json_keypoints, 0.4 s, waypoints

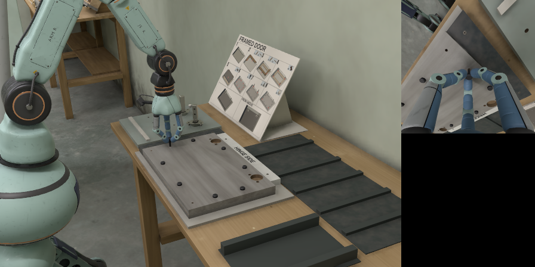R 367 10 50, 0 -1 -100, 97 25 0, 9, tips 0 -11 146, 12 7 146, -11 6 146. Base. Camera -71 -1340 699, 34 84 -41, 92 -40 -5
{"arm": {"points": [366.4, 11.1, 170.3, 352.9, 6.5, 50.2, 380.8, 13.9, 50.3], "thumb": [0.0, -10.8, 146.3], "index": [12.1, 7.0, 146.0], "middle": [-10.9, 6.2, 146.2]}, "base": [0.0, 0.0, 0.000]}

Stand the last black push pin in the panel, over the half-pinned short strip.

{"arm": {"points": [366.6, 11.1, 165.7, 357.3, 7.6, 45.6, 376.7, 12.7, 45.7], "thumb": [0.0, -4.2, 143.0], "index": [3.2, 3.5, 141.9], "middle": [-0.8, 0.9, 141.0]}, "base": [0.0, -0.1, 0.000]}
